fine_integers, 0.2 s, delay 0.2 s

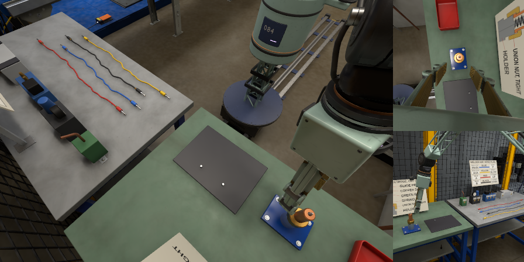R 860 433 175, 6 21 -97, 97 -25 1, 80. Camera 1090 322 588, -40 -34 -85, -66 75 0
85964,43276,17533,-23656,-18406,-2766,8003

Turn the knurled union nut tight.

84815,38865,21177,-22521,-17466,-4798,8002
